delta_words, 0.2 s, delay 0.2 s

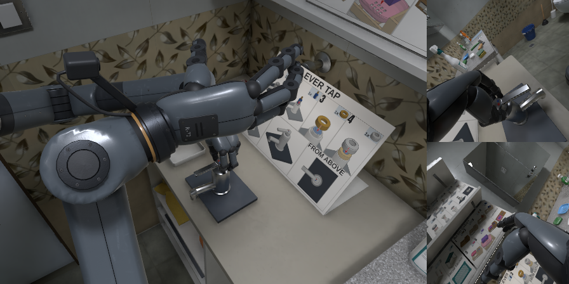R 37 200 344, 33 -7 94, 94 -2 -33, 96, tips 17 -13 122, 29 106 123, 6 107 125, -18 107 121. L 17 649 555, 4 100 1, -58 1 82, 24, tips 15 -23 123, 25 -63 125, 6 -64 125, -13 -42 57. Camera 780, 0 72 70, 100 0 0

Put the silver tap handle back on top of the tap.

R away 1 tipaway 0 L up 12 tipaway 0 open 22t501511500i501485500m500486500r500501505
